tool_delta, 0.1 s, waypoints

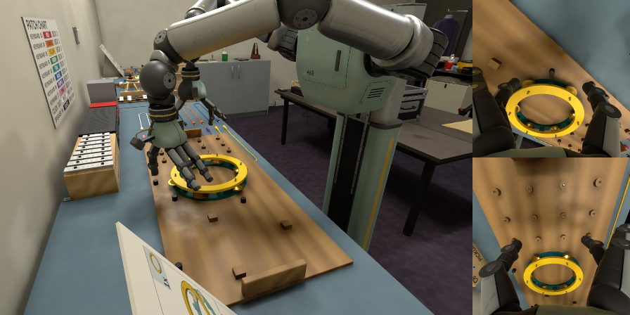R -145 302 904, 0 100 0, 93 0 35, 100, tips 0 -60 145, 23 100 131, 0 58 147, -23 103 129. L -161 337 598, 3 100 -2, -83 3 56, 106, tips 0 63 145, 23 -102 129, 0 -61 147, -23 -103 129. Base. Camera 1239, 0 43 90, 100 0 0

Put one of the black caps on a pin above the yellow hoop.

R500500500500500501501t500500500i500503497m500500500r500500500 L500499510500500500486t500494499i500500500m500511499r500500500
